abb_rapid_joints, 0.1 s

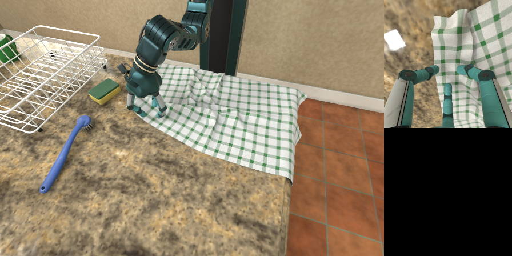R joints -1 42 78 -29 -91 -139, 624 -40 30, 0 0 -100, -67 75 0, 42, tips 0 -29 153, 25 15 153, -25 14 152. Torso joints 675. Camera 988 247 498, -57 -24 -79, -34 94 -4
MoveAbsJ [-1.4,41.6,78.1,-29.3,-91.1,-138.6], vmax, fine, tool0;
g_MoveTo 41.7;
Set_thumb [0.0,-29.4,152.7];
Set_index [25.3,14.6,152.7];
Set_middle [-25.0,14.4,152.1];
Set_torso [674.6];

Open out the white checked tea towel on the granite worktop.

MoveAbsJ [-1.4,40.4,76.7,-29.3,-88.8,-137.3], vmax, fine, tool0;
g_MoveTo 42.3;
Set_thumb [0.0,-29.7,152.8];
Set_index [25.8,14.3,152.8];
Set_middle [-25.5,14.3,152.2];
